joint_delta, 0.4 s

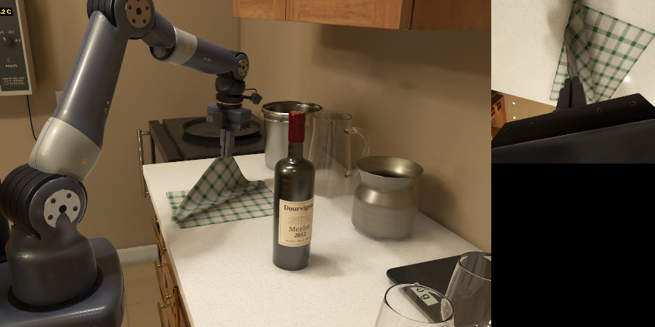R joints -34 37 70 3 75 -2, 471 291 121, -6 3 -100, 57 -82 -5, 2. Torso joints 518. Camera 171 -780 480, 29 90 -33, 95 -31 1

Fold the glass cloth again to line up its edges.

R611536456525524304498
